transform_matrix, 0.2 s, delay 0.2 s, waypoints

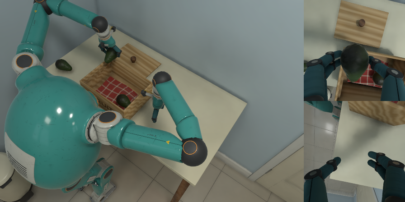R 313 -295 192, 0 0 -100, 94 33 0, 65, tips 0 -42 145, 12 41 146, -12 41 146. L 463 119 203, 27 3 -96, 14 -99 0, 58, tips 0 39 145, 12 -36 146, -12 -36 147. Base. Camera -207 -582 1135, 48 30 -82, 60 -80 6
right matrix: -0.328 0.945 0.005 0.313 0.945 0.328 0.000 -0.295 -0.002 0.004 -1.000 0.192; gripper: 0.065; thumb: 0.000 -0.042 0.145; index: 0.012 0.041 0.146; middle: -0.012 0.041 0.146
left matrix: 0.951 0.140 0.275 0.463 0.136 -0.990 0.035 0.119 0.277 0.004 -0.961 0.203; gripper: 0.058; thumb: 0.000 0.039 0.145; index: 0.012 -0.036 0.146; middle: -0.012 -0.036 0.147
base: 0.000 0.000 0.000

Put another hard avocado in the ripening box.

right matrix: -0.328 0.945 0.006 0.312 0.945 0.328 0.000 -0.295 -0.002 0.006 -1.000 0.193; gripper: 0.066
left matrix: 0.959 0.078 0.273 0.427 0.077 -0.997 0.015 0.053 0.274 0.007 -0.962 0.184; gripper: 0.044; thumb: 0.000 0.023 0.143; index: 0.012 -0.023 0.144; middle: -0.012 -0.023 0.145
base: 0.000 0.000 -0.001
